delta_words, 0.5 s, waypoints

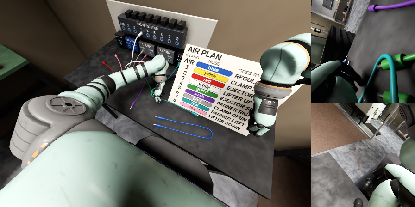R 293 343 109, 16 99 3, -33 8 -94, 12, tips 15 22 90, 14 57 92, 5 37 62. L 15 535 327, 33 93 -17, 38 3 92, 9, tips 14 -24 91, 15 -55 92, 5 -36 63. Base. Head 30 56. Camera 536, -4 87 49, 100 5 0

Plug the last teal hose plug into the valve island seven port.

R right 0 open 1t500500501i500500499m500500500 L left 1 down 1 close 9t500495500i501508500m500500500
